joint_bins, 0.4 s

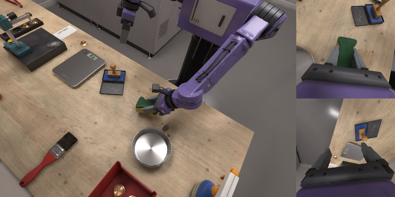R joints 168 1 7 105 1 -68 90, 496 -246 194, 14 -20 -97, 83 56 0, 94. L joints 121 -6 9 63 61 -57 101, 660 15 57, 17 -63 -76, -97 -26 0, 40. Torso joints 730. Camera 959 185 647, -47 -27 -84, -59 81 7

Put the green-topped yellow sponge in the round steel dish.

128 128 128 128 128 128 128 255 137 128 124 129 128 130 142 104 128
